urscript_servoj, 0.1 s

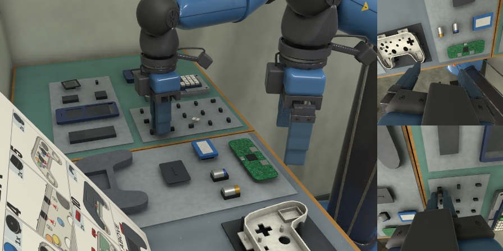R joints -7 16 79 0 -95 24, 534 -161 19, 0 0 -100, -29 -96 0, 17. L joints -14 13 100 0 -113 -31, 494 116 110, 0 0 -100, -71 -71 0, 94. Torso joints 777. Camera 959 420 448, -56 -65 -51, -76 65 1
servoj([-0.1190, 0.2835, 1.3792, 0.0016, -1.6602, 0.4175]) # right
rq_move(209) # right
servoj([-0.2359, 0.2341, 1.7385, 0.0001, -1.9762, -0.5488]) # left
rq_move(0) # left
set_torso([0.777])

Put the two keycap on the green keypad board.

servoj([-0.1208, 0.2829, 1.3736, 0.0015, -1.6546, 0.4191]) # right
